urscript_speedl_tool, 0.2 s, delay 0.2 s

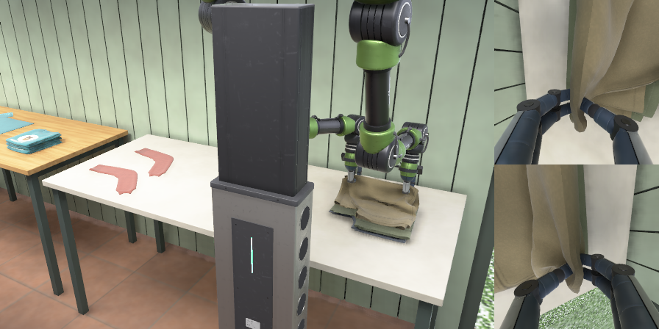R 588 737 1472, 22 89 39, 42 -45 79, 2, tips 0 -10 142, 12 9 144, -12 9 144. L 410 734 1567, 22 89 40, -43 45 -78, 3, tips 0 9 142, 12 -11 145, -12 -10 145. Base. Camera 856, -1 39 92, 100 2 0

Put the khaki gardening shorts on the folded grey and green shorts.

speedl(in_tool([0.002, 0.029, 0.047, 0.10, -0.01, 0.00]), a=5) # right
rq_move(255) # right
set_thumb([0.000, 0.000, 0.000]) # right
set_index([0.000, 0.000, 0.000]) # right
set_middle([0.000, 0.000, 0.000]) # right
speedl(in_tool([-0.001, -0.028, 0.052, -0.10, 0.02, 0.02]), a=5) # left
rq_move(255) # left
set_thumb([0.000, 0.000, 0.000]) # left
set_index([0.000, 0.000, 0.000]) # left
set_middle([0.000, 0.000, 0.000]) # left
set_base([0.000, 0.000, 0.00])
